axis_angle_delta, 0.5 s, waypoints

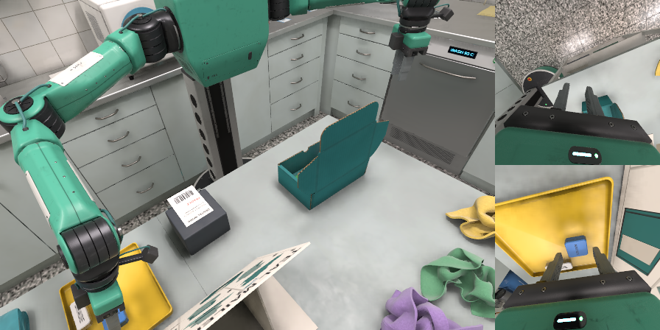R 635 -628 45, 2 -28 -96, 100 6 0, 60. L 578 300 222, 0 0 -100, 86 -50 0, 32. Camera 997 -460 625, -64 35 -68, 55 83 -10

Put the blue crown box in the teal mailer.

right position: 0.1 0.2 -2.3; rotation: 0.54 0.84 0.00 0.1; gripper: 5.6
left position: 0.0 0.0 0.0
